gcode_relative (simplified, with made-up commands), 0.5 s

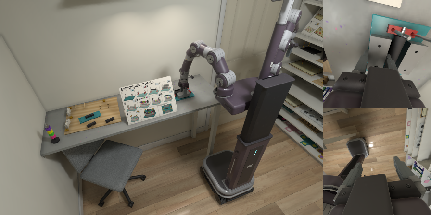R 231 -471 329, 0 0 -100, 0 -100 0, 94. L 443 304 55, 0 1 -100, 100 -1 0, 49. Base. Camera -842 917 1094, 73 -23 -65, -34 -94 -5

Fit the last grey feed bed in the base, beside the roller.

T1 G91 G1 X0.0 Y-0.3 Z-0.1
T2 G91 G1 X0.1 Y0.0 Z-4.5 A0.0 B0.0 C0.0 S39.3
